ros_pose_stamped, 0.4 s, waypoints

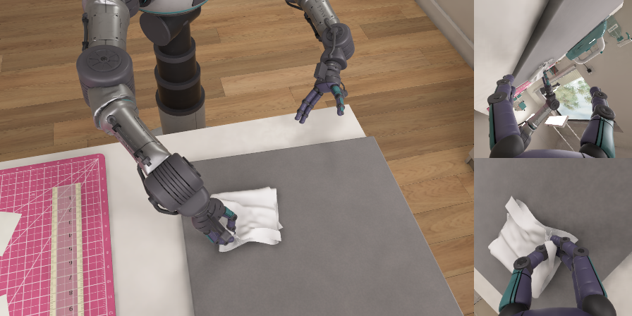R 440 -432 887, 40 20 -90, -21 -93 -31, 0, tips 0 -5 97, 8 2 98, -8 2 98. L 466 -133 921, 23 -93 -29, 74 -3 67, 83, tips 0 50 95, 8 -49 96, -8 -49 96. Camera 583 -679 1510, -28 51 -82, 85 52 3
right_pose: {position: {x: 0.4401, y: -0.4317, z: 0.8868}, orientation: {x: -0.964, y: 0.137, z: -0.187, w: 0.132}}
right_gripper: {position: 0.0000}
right_thumb: {thumb_x: 0.0000, thumb_y: -0.0051, thumb_z: 0.0971}
right_index: {index_x: 0.0076, index_y: 0.0025, index_z: 0.0975}
right_middle: {middle_x: -0.0076, middle_y: 0.0022, middle_z: 0.0981}
left_pose: {position: {x: 0.4660, y: -0.1327, z: 0.9209}, orientation: {x: 0.699, y: 0.397, z: -0.159, w: 0.573}}
left_gripper: {position: 0.0832}
left_thumb: {thumb_x: 0.0000, thumb_y: 0.0501, thumb_z: 0.0954}
left_index: {index_x: 0.0076, index_y: -0.0494, index_z: 0.0965}
left_middle: {middle_x: -0.0076, middle_y: -0.0494, middle_z: 0.0965}

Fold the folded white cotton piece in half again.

right_pose: {position: {x: 0.4403, y: -0.4319, z: 0.8900}, orientation: {x: -0.964, y: 0.137, z: -0.187, w: 0.131}}
right_thumb: {thumb_x: 0.0000, thumb_y: -0.0102, thumb_z: 0.0957}
right_index: {index_x: 0.0076, index_y: 0.0094, index_z: 0.0970}
right_middle: {middle_x: -0.0076, middle_y: 0.0087, middle_z: 0.0967}
left_pose: {position: {x: 0.4659, y: -0.1327, z: 0.9209}, orientation: {x: 0.699, y: 0.397, z: -0.159, w: 0.573}}
left_index: {index_x: 0.0076, index_y: -0.0493, index_z: 0.0965}
left_middle: {middle_x: -0.0076, middle_y: -0.0493, middle_z: 0.0965}
